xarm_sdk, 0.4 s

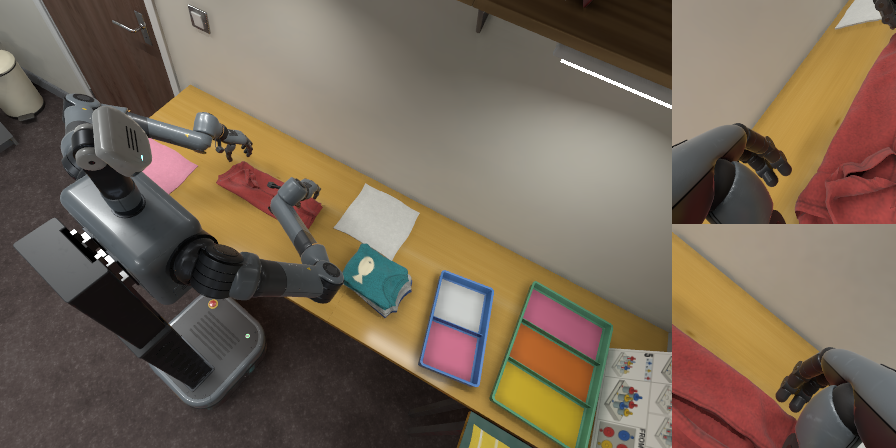R 566 -62 906, 0 0 -100, 98 17 0, 48, tips 17 15 123, 26 79 124, 6 80 125, -15 80 121. L 540 252 919, -6 2 -100, -96 27 6, 54, tips 17 -12 124, 27 -82 125, 6 -82 125, -16 -82 121. Base. Camera -64 -559 2115, 45 24 -86, 63 -77 11
right.set_servo_cartesian([566.4, -62.2, 905.9, -179.8, -0.3, 100.0])
right.set_gripper_position(427)
right.move_thumb(16.5, 14.6, 123.5)
right.move_index(26.5, 79.0, 124.3)
right.move_middle(5.6, 79.7, 124.5)
right.move_ring(-15.5, 79.5, 121.1)
left.set_servo_cartesian([539.7, 251.9, 918.8, 176.5, 0.3, -105.6])
left.set_gripper_position(478)
left.move_thumb(16.8, -11.5, 123.6)
left.move_index(26.8, -82.0, 124.5)
left.move_middle(5.6, -82.1, 124.6)
left.move_ring(-15.7, -82.2, 121.0)
base.move(0.0, 0.0, 0.0)

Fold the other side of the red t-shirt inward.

right.set_servo_cartesian([558.5, -53.7, 884.9, -179.8, -0.3, 100.0])
right.set_gripper_position(456)
right.move_thumb(16.5, 12.6, 123.5)
right.move_index(26.4, 79.9, 124.3)
right.move_middle(5.6, 80.8, 124.5)
right.move_ring(-15.3, 80.5, 121.1)
left.set_servo_cartesian([520.6, 238.3, 887.2, 180.0, -0.2, -89.9])
left.set_gripper_position(586)
left.move_thumb(16.8, -5.6, 123.6)
left.move_index(26.8, -87.6, 124.6)
left.move_middle(5.6, -88.0, 124.6)
left.move_ring(-15.8, -87.8, 121.0)
